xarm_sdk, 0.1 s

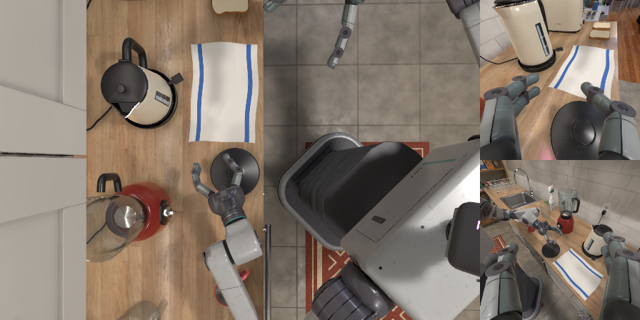R 490 -38 462, -3 91 -42, 100 6 5, 126, tips 0 -75 146, 12 74 147, -12 74 147. L 461 271 139, 84 -30 -45, -40 -90 -14, 64, tips 0 42 146, 12 -40 147, -12 -39 147. Camera 387 187 1125, 3 2 -100, -71 -71 -4
right.set_servo_cartesian([489.6, -37.7, 461.6, 173.2, -64.9, 99.6])
right.set_gripper_position(850)
right.move_thumb(0.0, -74.9, 145.6)
right.move_index(11.5, 73.6, 146.7)
right.move_middle(-11.5, 73.6, 146.7)
left.set_servo_cartesian([461.5, 271.0, 138.7, -162.8, -61.8, -39.3])
left.set_gripper_position(432)
left.move_thumb(0.0, 41.6, 145.6)
left.move_index(11.5, -39.7, 146.9)
left.move_middle(-11.5, -39.5, 146.9)

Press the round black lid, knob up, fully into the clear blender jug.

right.set_servo_cartesian([489.8, -37.6, 461.4, 173.3, -64.9, 99.6])
left.set_servo_cartesian([431.8, 261.3, 101.4, -163.0, -61.7, -39.2])
left.set_gripper_position(434)
left.move_thumb(0.0, 41.6, 145.8)
left.move_index(11.5, -40.1, 146.9)
left.move_middle(-11.5, -39.9, 146.9)
